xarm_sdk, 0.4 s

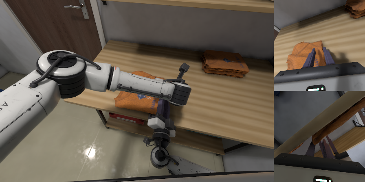R 461 -155 832, 96 -27 0, 19 68 71, 28. L 544 -161 846, 75 -9 -66, -26 -95 -18, 35. Base. Head -3 52. Camera 145 -4 1295, 62 -3 -78, -5 -100 0
right.set_servo_cartesian([461.0, -154.5, 831.6, 90.3, 45.0, 74.8])
right.set_gripper_position(183)
left.set_servo_cartesian([543.7, -161.1, 846.2, -165.0, -47.1, -26.7])
left.set_gripper_position(232)
base.move(0.0, 0.0, 0.0)
head.move(-3.0, 51.6)

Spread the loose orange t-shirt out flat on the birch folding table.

right.set_servo_cartesian([454.2, -177.3, 847.1, 92.4, 44.0, 76.6])
left.set_servo_cartesian([540.0, -166.3, 865.1, -165.1, -46.7, -26.6])
